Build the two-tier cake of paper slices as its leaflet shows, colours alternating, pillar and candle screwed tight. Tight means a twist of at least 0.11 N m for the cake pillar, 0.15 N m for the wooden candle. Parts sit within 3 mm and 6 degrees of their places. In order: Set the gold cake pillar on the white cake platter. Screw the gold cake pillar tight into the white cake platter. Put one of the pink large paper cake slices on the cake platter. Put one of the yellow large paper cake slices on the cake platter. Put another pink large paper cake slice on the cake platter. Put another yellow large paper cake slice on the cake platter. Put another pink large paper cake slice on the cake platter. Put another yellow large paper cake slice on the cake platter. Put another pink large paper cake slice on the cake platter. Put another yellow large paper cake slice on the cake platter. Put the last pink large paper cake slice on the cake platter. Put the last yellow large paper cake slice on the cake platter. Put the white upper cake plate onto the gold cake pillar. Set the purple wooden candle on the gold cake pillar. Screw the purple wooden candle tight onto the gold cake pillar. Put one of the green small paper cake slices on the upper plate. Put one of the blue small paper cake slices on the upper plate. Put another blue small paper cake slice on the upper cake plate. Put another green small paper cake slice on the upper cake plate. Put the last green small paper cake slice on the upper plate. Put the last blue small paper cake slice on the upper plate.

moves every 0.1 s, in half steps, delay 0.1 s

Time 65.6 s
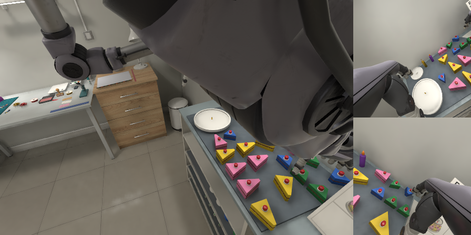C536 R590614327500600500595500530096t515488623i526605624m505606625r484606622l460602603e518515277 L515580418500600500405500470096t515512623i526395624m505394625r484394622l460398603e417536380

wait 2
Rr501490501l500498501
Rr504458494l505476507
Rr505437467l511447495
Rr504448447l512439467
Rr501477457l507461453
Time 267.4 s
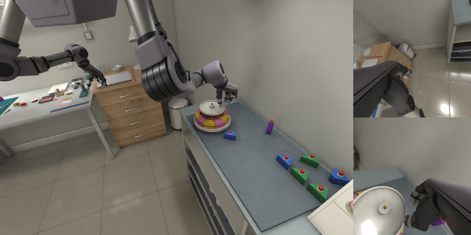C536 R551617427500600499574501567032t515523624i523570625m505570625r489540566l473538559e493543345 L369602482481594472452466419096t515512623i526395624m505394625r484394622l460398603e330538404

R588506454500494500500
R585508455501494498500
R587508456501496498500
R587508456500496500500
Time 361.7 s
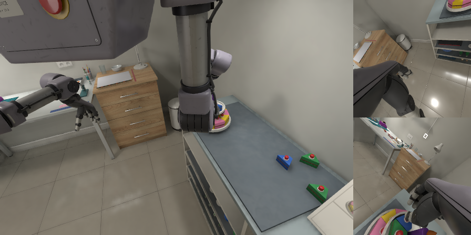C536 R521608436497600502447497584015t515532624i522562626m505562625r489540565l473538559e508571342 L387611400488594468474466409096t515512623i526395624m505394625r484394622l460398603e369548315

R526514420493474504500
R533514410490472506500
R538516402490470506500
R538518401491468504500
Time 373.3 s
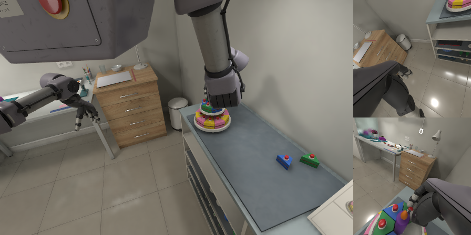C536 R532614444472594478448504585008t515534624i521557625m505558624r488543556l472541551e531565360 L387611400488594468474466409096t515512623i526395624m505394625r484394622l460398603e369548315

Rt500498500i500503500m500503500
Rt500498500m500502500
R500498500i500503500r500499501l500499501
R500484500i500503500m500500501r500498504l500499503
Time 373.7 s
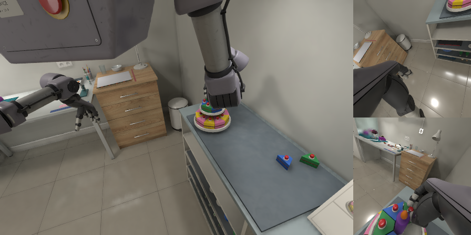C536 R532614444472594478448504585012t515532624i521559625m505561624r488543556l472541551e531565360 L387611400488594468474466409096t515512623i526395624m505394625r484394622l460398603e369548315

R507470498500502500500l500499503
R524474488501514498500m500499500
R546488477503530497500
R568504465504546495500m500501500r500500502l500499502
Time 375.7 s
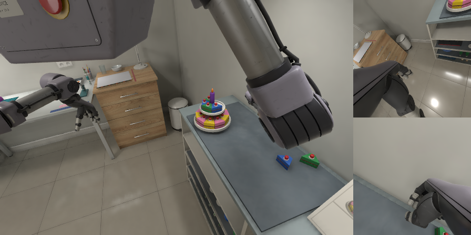C536 R600623396495599512598502522015t515532624i522562625m505562625r489540566l473538559e549554310 L387611400488594468474466409096t515512623i526395624m505394625r484394622l460398603e369548315

R540516407490564499500
R540516409490564499500
R538518409489564501500
R533518418491558502500
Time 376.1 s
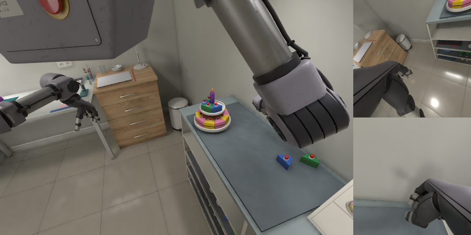C536 R610626376501600507597501474015t515532624i522562625m505562625r489540566l473538559e553551308 L387611400488594468474466409096t515512623i526395624m505394625r484394622l460398603e369548315

R531516428491552502500
R522514444493540502500
R515510461495528503500
R509510475496518501500
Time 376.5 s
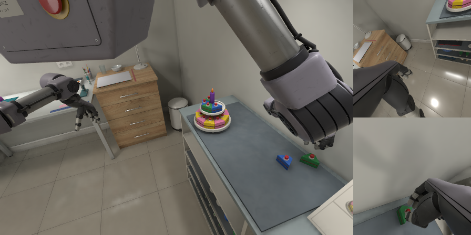C536 R617630360501600502580501440015t515532624i522562625m505562625r489540566l473538559e556549309 L387611400488594468474466409096t515512623i526395624m505394625r484394622l460398603e369548315

R505510489498510499500
R501512498498506501500
R500510500
hold
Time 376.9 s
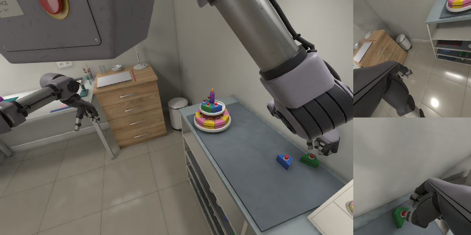C536 R618632357500600500574500433015t515532624i522562625m505562625r489540566l473538559e557550311 L387611400488594468474466409096t515512623i526395624m505394625r484394622l460398603e369548315

hold
hold
hold
R498516501
R498530501
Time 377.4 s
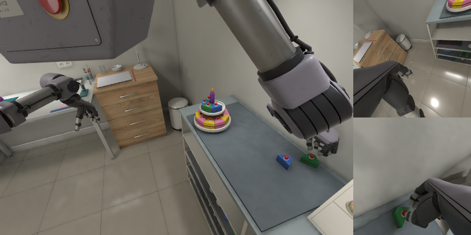C536 R618632357500600500574500433015t515532624i522562625m505562625r489540566l473538559e556551312 L387611400488594468474466409096t515512623i526395624m505394625r484394622l460398603e369548315

R498532501
R500526500
R501516498
R500508500
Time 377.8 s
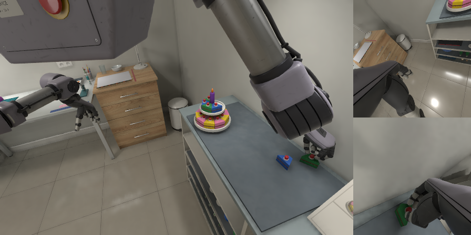C536 R618639357500600499574500433015t515532624i522562625m505562625r489540566l473538559e553554316 L387611400488594468474466409096t515512623i526395624m505394625r484394622l460398603e369548315

hold
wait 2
Rt500503500i500497500m500498500
Rt500504500i500496500m500496500
Rt500504500i500496500
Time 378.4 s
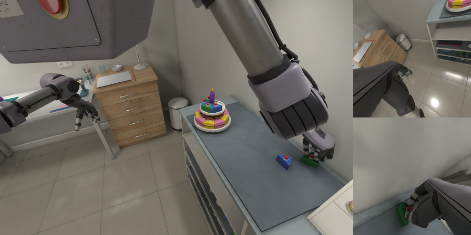C536 R618640357500600500574500433014t515532624i522561625m505562625r489540566l473538559e552555316 L387611400488594468474466409096t515512623i526395624m505394625r484394622l460398603e369548315

Rt500504500i500495500m500496500
Rt500504500i500495500m500496500
Rt500499500i500500499m500498500
Rt501504499i500498499
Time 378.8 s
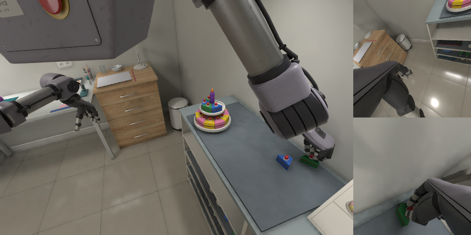C536 R618640357500600500574500433007t515535625i521557626m505558625r489540566l473538559e552555316 L387611400488594468474466409096t515512623i526395624m505394625r484394622l460398603e369548315

Rt501509497i500496498m500498498r500500498l500500498
Rt501511497m500497498r500500497
Rt501508498m500498499l500500497
Rm500497499r500500497
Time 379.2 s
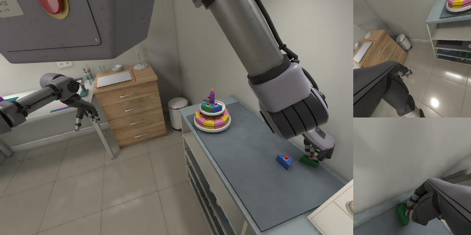C536 R618640357500600500574500433006t515536624i521557625m505558625r489540564l473538558e552555316 L387611400488594468474466409096t515512623i526395624m505394625r484394622l460398603e369548315

R498492499m500496499r500500497l500500498
R496474501l500500498
R487462515501490498500t501508497r500500497l500500498
R475460537500472500500t501509497i500495499m500496498l500501498
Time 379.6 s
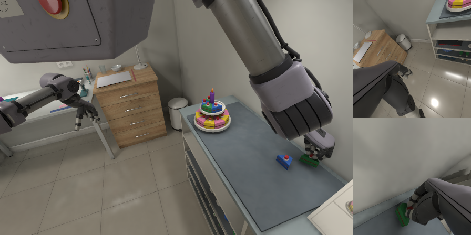C536 R617637357500600500574500433006t515536624i521557625m505557625r489540561l473538555e553554315 L387611400488594468474466409096t515512623i526395624m505394625r484394622l460398603e369548315

R457464559500456500500t501510497r500501497l500501498
R443468569498446499500t501510497i499494498m500495498l500501498
R433470575498440499500l500501498
R429470578500440500500r500501499
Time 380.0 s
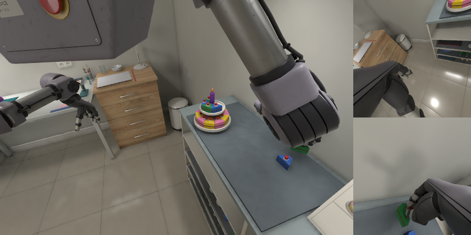C536 R608629368501600499591499458005t515537624i521557626m505557625r488541557l473539553e550554310 L387611400488594468474466409096t515512623i526395624m505394625r484394622l460398603e369548315

R431470576501440498500
R430472578501438498500
R431472576500440500500r500501499l500501499
R430466578500438500500
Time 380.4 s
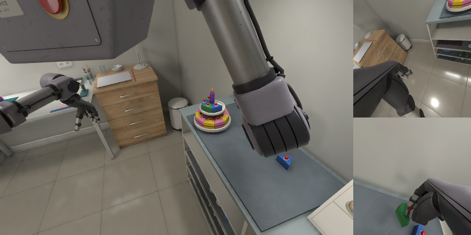C536 R593622385503600499600497503005t515537624i521557625m505557625r488542556l472539551e540559309 L387611400488594468474466409096t515512623i526395624m505394625r484394622l460398603e369548315

R431466576501440498500
R429468576502440499500
R432470574502440501500
R435470575502440501500
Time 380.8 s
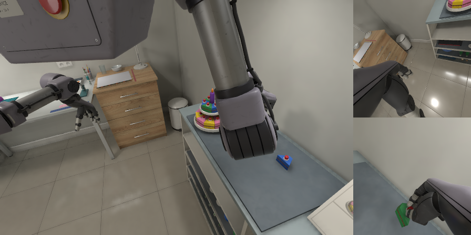C536 R577615402505600500588496547005t515537624i521557625m505557625r488543556l472540550e529563312 L387611400488594468474466409096t515512623i526395624m505394625r484394622l460398603e369548315

R434468579502438501500
R432468581502438501500
R432470579502442501500
R437472570502446501500
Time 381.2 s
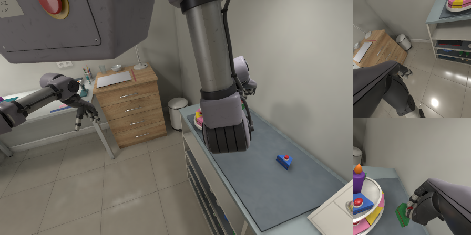C536 R563608419505600502558495581005t515537624i521557625m505557625r488543556l472540550e521568321 L387611400488594468474466409096t515512623i526395624m505394625r484394622l460398603e369548315

R443482555502454501500
R452496537500464500500
R465504521499476502500
R476506510501484502500
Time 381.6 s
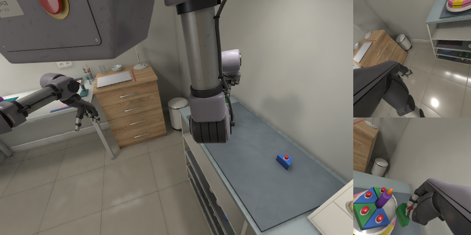C536 R551604431505600505527494596005t515537624i521557625m505557625r488543556l472540550e515570330 L387611400488594468474466409096t515512623i526395624m505394625r484394622l460398603e369548315

R486504504501492502500
R489504503
R493502502500498500500
R498502501
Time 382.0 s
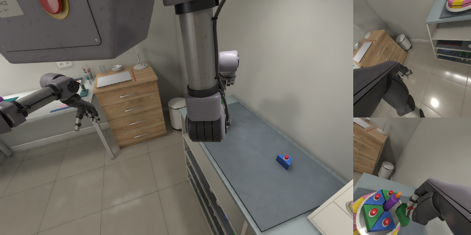C536 R547605433504600505519494598005t515537624i521557625m505557625r488543556l472540550e513570332 L387611400488594468474466409096t515512623i526395624m505394625r484394622l460398603e369548315

hold
hold
hold
R498508499499500502500
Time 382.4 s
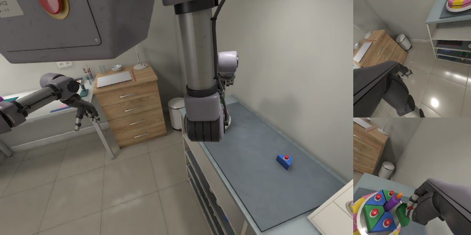C536 R546605433504600505519494598005t515537624i521557625m505557625r488543556l472540550e513570332 L387611400488594468474466409096t515512623i526395624m505394625r484394622l460398603e369548315

R496518499501500504500
R494524500
R491526502
R491522502
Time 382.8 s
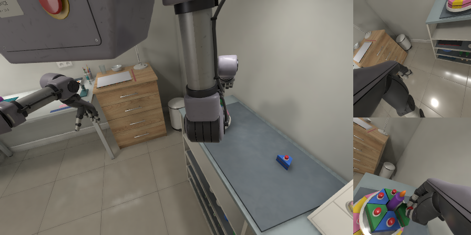C536 R545609433502600506519494598005t515537624i521557625m505557625r488543556l472540550e512570331 L387611400488594468474466409096t515512623i526395624m505394625r484394622l460398603e369548315

R494518498
R497514497
R499510498t500510497m500495497
R499508498
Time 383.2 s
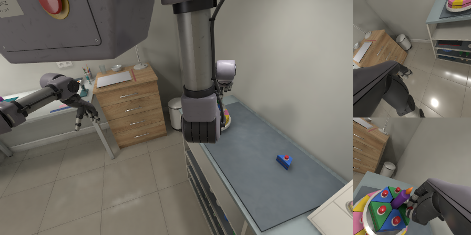C536 R544613433502600506519494598005t515537624i521557625m505557625r488543556l472540550e510570331 L387611400488594468474466409096t515512623i526395624m505394625r484394622l460398603e369548315

R501508498
R501506498t500507498i500497499m500496498
Rl500500501
hold
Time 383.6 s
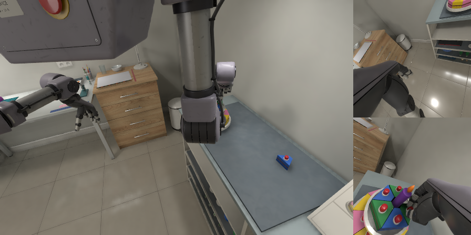C536 R544614432502600506519494598005t514537624i521557625m505557625r488543556l472540551e510570331 L387611400488594468474466409096t515512623i526395624m505394625r484394622l460398603e369548315

hold
Rt500503499i500498499m500498499
Rt500501500i500499500m500499500l500500499
Rt500499500i500501500m500501500
hold
Rt500499500i500501500m500501500
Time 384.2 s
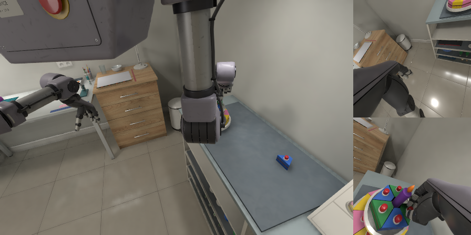C536 R544614432502600506519494598007t514535625i521558625m505558625r488543556l472540551e510570331 L387611400488594468474466409096t515512623i526395624m505394625r484394622l460398603e369548315

Rt500499500i500502500m500501500
Rt500496500i500504500m500504500
Rt500497500
hold
Rm500501500r500498504l500499504
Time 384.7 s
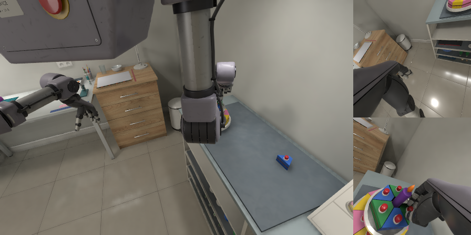C536 R544614432502600506519494598014t514532624i522561625m505562625r488543556l472540550e510570331 L387611400488594468474466409096t515512623i526395624m505394625r484394622l460398603e369548315

R500492500m500499500r500499505l500499505
R501476498t501499500r500500506l500499505
R507474490500506500500m500499500r500499506l500499504
R518482474500518500500m500501500r500499505l500499504
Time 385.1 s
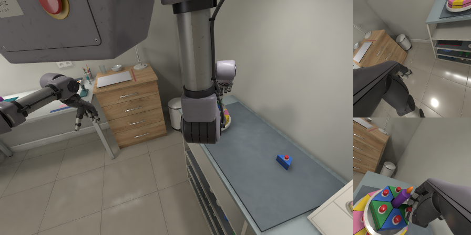C536 R544612432502600506519494598015t514532624i522562625m505562625r488542560l473539555e510570331 L387611400488594468474466409096t515512623i526395624m505394625r484394622l460398603e369548315

R529496456498534501500m500501500l500499503
R539510442498550501500l500499502
R543518433500560500500
R546520432500562500500
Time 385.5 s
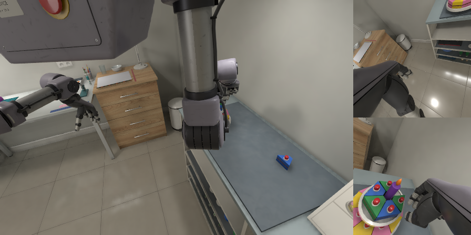C536 R550611423502600504542495591016t515531624i522562625m505563625r489541565l473538559e511569323 L387611400488594468474466409096t515512623i526395624m505394625r484394622l460398603e369548315

R546520430498562499500
R548520430498560499500
R547520428498562501500r500499501
R547520428498564501500
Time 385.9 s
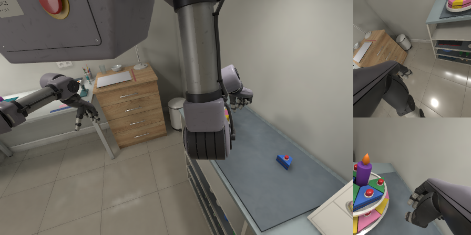C536 R560615408503600503578496562016t515531624i522562625m505563625r489541565l473537559e512567314 L387611400488594468474466409096t515512623i526395624m505394625r484394622l460398603e369548315

R547522428498564499500
R546520430498562499500
R547522428498562501500
R548522430499562502500
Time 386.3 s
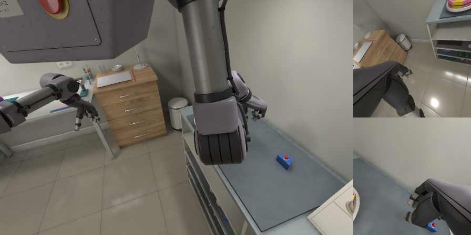C536 R570619392503600501598497520016t515531624i522562625m505563625r489540566l473537559e518565309 L387611400488594468474466409096t515512623i526395624m505394625r484394622l460398603e369548315

R548522430499564502500
R548520430498564501500
R548520430498562501500
R546520432499560502500
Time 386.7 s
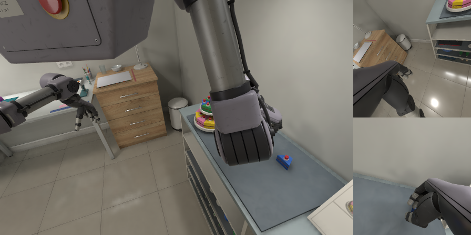C536 R581624377501600500596499472016t515531624i522562625m505563625r489540566l473537559e528562307 L387611400489594468474466409096t515512623i526395624m505394625r484394622l460398603e369548315

R543522433499558502500
R541522441498554499500
R534518451498544499500
R522514465499534502500
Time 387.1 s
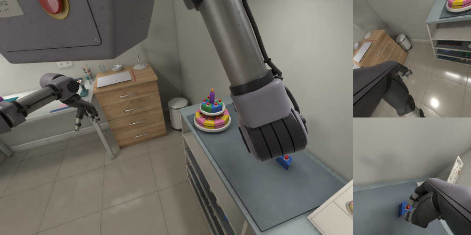C536 R591628363501600500576499435016t515531624i522562625m505563625r489540566l473537559e540558307 L387611400489594468474466409096t515512623i526395624m505394625r484394622l460398603e369548315

R515512477499524502500
R507510490500512500500
R501510496500506500500
R498510499
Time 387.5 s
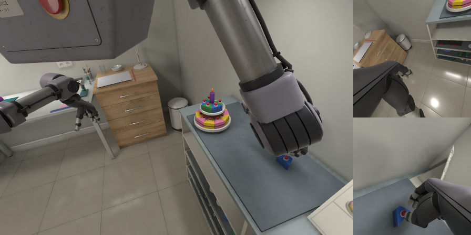C536 R594631358500600500562500422016t515531624i522562625m505563625r489540566l473537559e544556307 L387611400488594468474466409096t515512623i526395624m505394625r484394622l460398603e369548315

R499506502500502500500
hold
hold
R498516499
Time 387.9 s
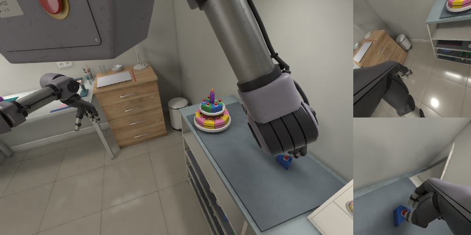C536 R594632358500600500560500420016t515531624i522562625m505563625r489540566l473537559e544557309 L387611400488594468474466409096t515512623i526395624m505394625r484394622l460398603e369548315

R498530499
R498530501
R500524500
R500516500
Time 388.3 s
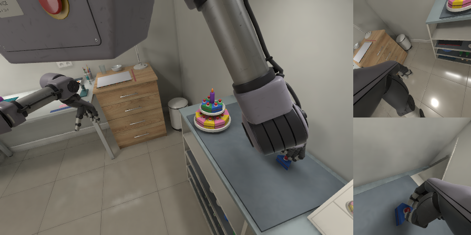C536 R594637358500600500561500420016t515531624i522562625m505563625r489540566l473537559e541559311 L387611400488594468474466409096t515512623i526395624m505394625r484394622l460398603e369548315

R500508500
hold
hold
Rt500502500i500498500m500499500
Rt500505500i500495500m500496500
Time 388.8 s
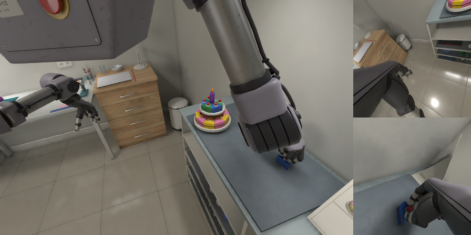C536 R594640358500600500561500420016t515531624i522562625m505563625r489540566l473537559e540560312 L387611400488594468474466409096t515512623i526395624m505394625r484394622l460398603e369548315

Rt500505500i499495500
Rt500505500i499494500m500495500
Rt500501500i500498500m500495500
Rt500500499i500499499m500495500
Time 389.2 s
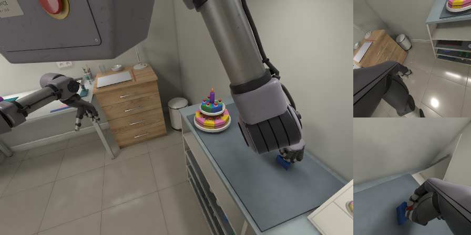C536 R594639358500600500561500420008t515535625i521558626m505559625r489540566l473537559e540560312 L387611400488594468474466409096t515512623i526395624m505394625r484394622l460398603e369548315

Rt500502499i500497499m500500499
Rt501508498i500495499m500499499r500500499
Rt501512497i499494498m500499498r500500497l500500498
Rm500497499
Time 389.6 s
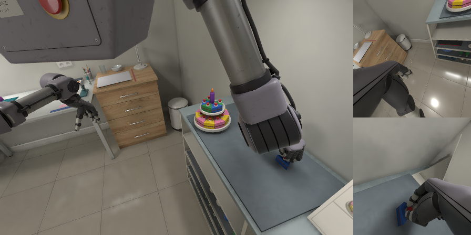C536 R594640358500600500561500420007t515535624i521557626m505557625r489540566l473537559e540560312 L387611400488594468474466409096t515512623i526395624m505394625r484394622l460398603e369548315

Rt501509498r500500497l500500497
R500498500r500500497
R500482500i499494498r500500497l500500498
R500466500500494500500m500496498r500500497l500500498
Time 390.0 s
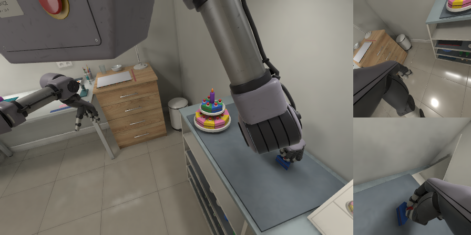C536 R594639358500600500561500420005t515536625i521557625m505557625r489540562l473537556e540560312 L387611400488594468474466409096t515512623i526395624m505394625r484394622l460398603e369548315

R501450502498476499500t502509497r500500497l500500498
R500444508498458499500t502510497l500501498
R497438518500446500500i499493498r500501498l500501498
R494438529500438500500t501511496m500496498r500501498l500501498
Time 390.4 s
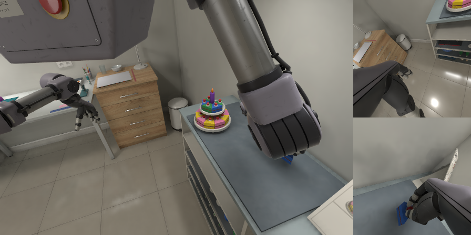C536 R594629358501600499573499432005t515536625i521557625m505557625r489540559l473538554e543555305 L387611400488594468474466409096t515512623i526395624m505394625r484394622l460398603e369548315

R491442541500436500500t501512496i499492498m500495498l500501498
R488448551500436500500r500501499
R486460556500438500500l500501499
R485470562500438500500
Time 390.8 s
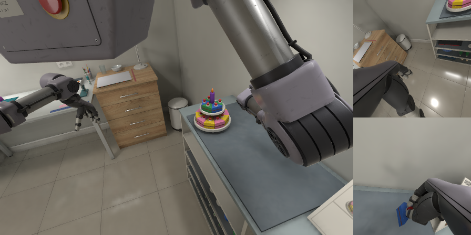C536 R592617367501600499596499473005t515537624i521557626m505557625r488541557l472539552e547548296 L387611400488594468474466409096t515512623i526395624m505394625r484394622l460398603e369548315

R484480566500436500500r500502499l500501499
R483488568501438498500
R481490569502436499500
R479490569502436501500
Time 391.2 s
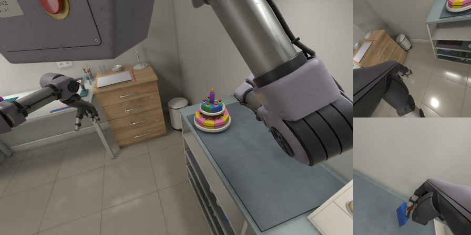C536 R589612381502600499598498521005t515537624i521557626m505557625r488543556l472540551e547548297 L387611400488594468474466409096t515512623i526395624m505394625r484394622l460398603e369548315

R479490569502436501500
R479490567502438501500
R475492566502438501500
R472494565502438501500
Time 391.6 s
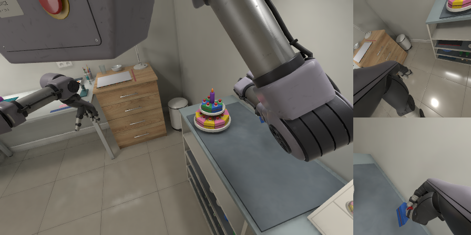C536 R584610396502600500576498564005t515537624i521556626m505557625r488543556l472540550e549549300 L387611400488594468474466409096t515512623i526395624m505394625r484394622l460398603e369548315

R468494564502438501500
R466494563502438501500
R466492563502436501500
R464492563501436502500
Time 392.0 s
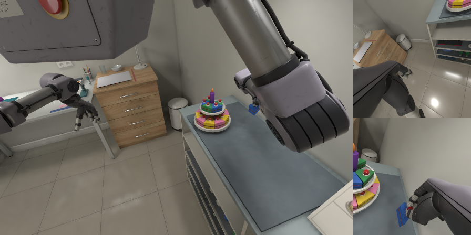C536 R577608410503600502538497592005t515537624i521556626m505556625r488543556l472540550e551552307 L387611400488594468474466409096t515512623i526395624m505394625r484394622l460398603e369548315

R463492560501436502500
R459490557501438502500
R455490556501436502500
R453492556501436502500
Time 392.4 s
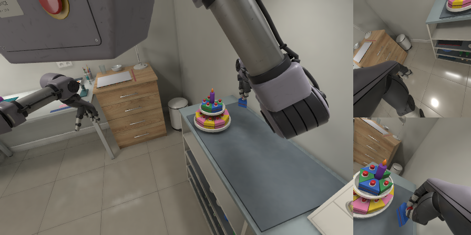C536 R569606423502600504491496600005t515537624i521556626m505556625r488543556l472540550e553555318 L387611400488594468474466409096t515512623i526395624m505394625r484394622l460398603e369548315

R454492554499438502500
R453492556499436502500
R451492557499436502500
R452492553499438502500
